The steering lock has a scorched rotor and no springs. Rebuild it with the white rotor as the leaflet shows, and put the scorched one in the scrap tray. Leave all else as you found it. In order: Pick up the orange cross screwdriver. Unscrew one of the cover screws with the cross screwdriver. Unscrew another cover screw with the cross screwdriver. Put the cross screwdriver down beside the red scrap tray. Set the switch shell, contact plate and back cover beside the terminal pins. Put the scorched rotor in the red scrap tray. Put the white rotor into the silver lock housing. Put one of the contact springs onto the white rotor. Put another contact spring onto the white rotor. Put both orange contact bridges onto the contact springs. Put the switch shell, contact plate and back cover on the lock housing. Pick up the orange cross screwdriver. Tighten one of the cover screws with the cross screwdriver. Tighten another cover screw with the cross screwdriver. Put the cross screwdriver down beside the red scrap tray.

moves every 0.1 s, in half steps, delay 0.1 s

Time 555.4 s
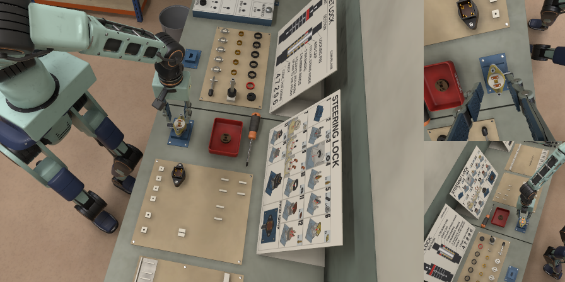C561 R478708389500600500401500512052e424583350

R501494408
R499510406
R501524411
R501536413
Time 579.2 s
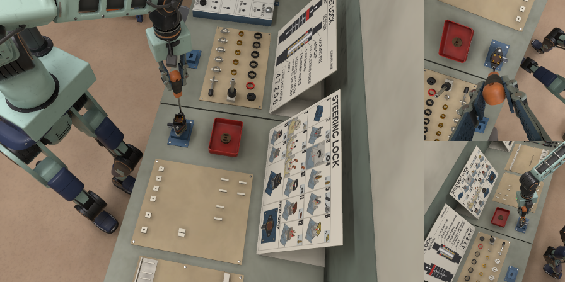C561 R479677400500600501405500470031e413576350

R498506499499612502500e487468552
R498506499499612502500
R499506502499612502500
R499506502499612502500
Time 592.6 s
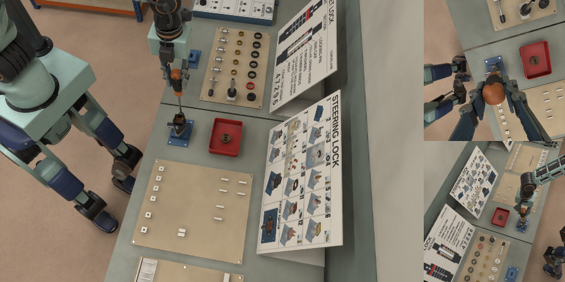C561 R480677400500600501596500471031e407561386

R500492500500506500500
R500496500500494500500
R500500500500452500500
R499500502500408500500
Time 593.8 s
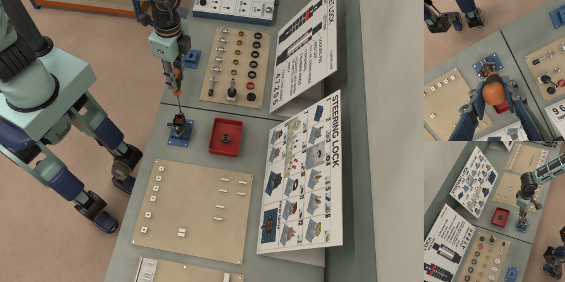C561 R479676400500600500531500595031e406562379

R498500499500384500500
R498500499500384500500e503512463
R498498499500386500500
R500498497500386500500
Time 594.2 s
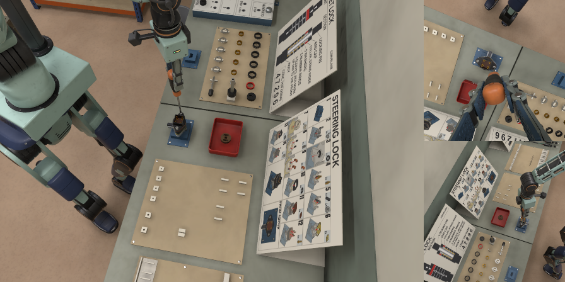C561 R479676400500600500447500585031e407564373

R501500498501388498500
R501500498500388500500e512524447
R500500497500386500500
R501500498500386500500
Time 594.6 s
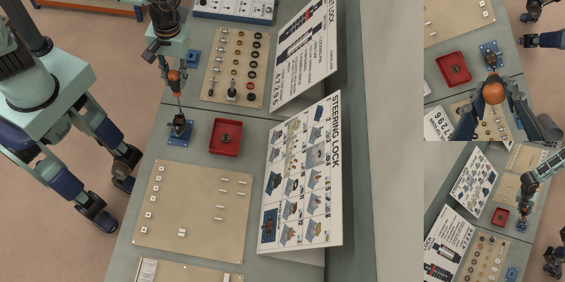C561 R479676400500600500401500514031e409568363

R503500500500388500500
R503500500500386500500
R503500500500386500500e521548442
R503502500500394500500
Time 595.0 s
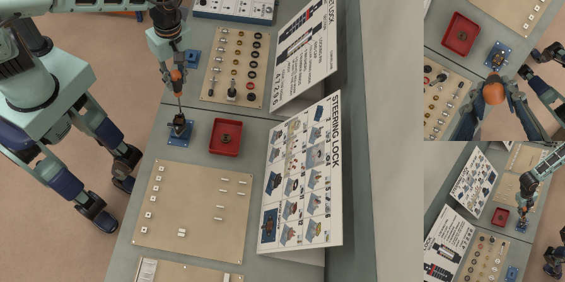C561 R479676399500600500425500434031e413575351

R501508498500434500500
R499512502
R499510502
R500504500500500500500
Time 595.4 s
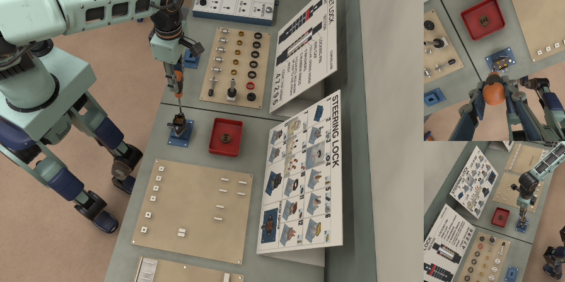C561 R480677399500600500468500405031e416582344

hold
hold
hold
hold
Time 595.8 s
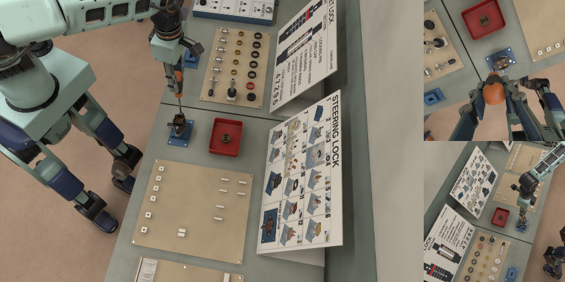C561 R480677399500600500468500405031e416583344

hold
hold
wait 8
R498506499500550500500
R498506499500598500500
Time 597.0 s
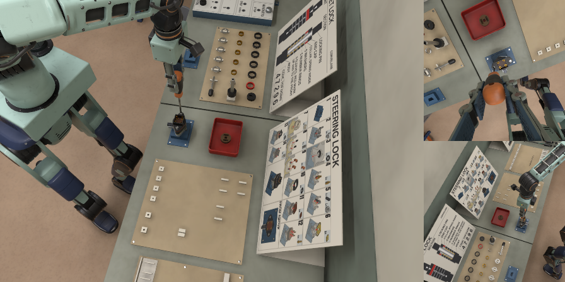C561 R480677399500600500468500405031e416583344

R496504499499616502500
R496504499499618502500
R497504500499618502500e486462556
R497504500499618502500
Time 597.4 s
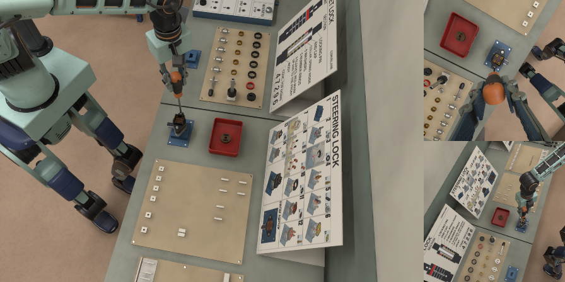C561 R479677399500600501410501456031e412573354

R499506502499616502500
R499506502499616502500
R499506502499618502500
R499506502499616502500e493482544
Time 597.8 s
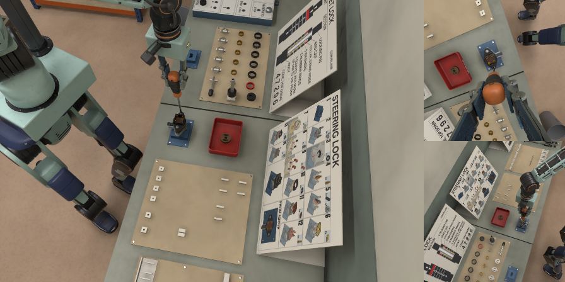C561 R479677400500600501408500540031e409567366

R499506502497616500500
R500506500499618502500
R500506500499618502500
R503506500499618502500e500496527
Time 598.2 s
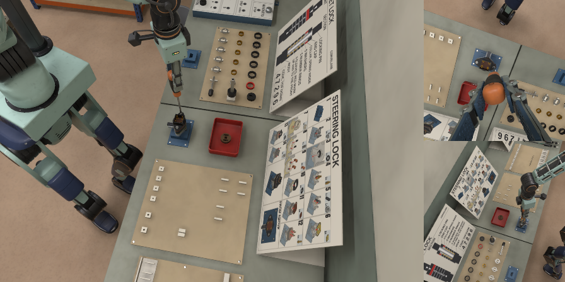C561 R479677400500600501471499596031e408563375

R503506500499616502500
R501506498499618502500
R501506498497618500500
R501506498497618500500
